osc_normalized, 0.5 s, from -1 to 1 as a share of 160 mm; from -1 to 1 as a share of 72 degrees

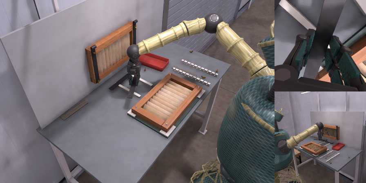R 793 137 100, 1 0 -100, -79 -61 -1, 32. Base. Camera -108 895 1127, 55 -48 -69, -66 -75 0

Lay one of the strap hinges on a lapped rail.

[-0.465, 0.182, -0.002, -0.002, 0.003, 0.270, 1.00, 0.000, 0.000, 0.000]
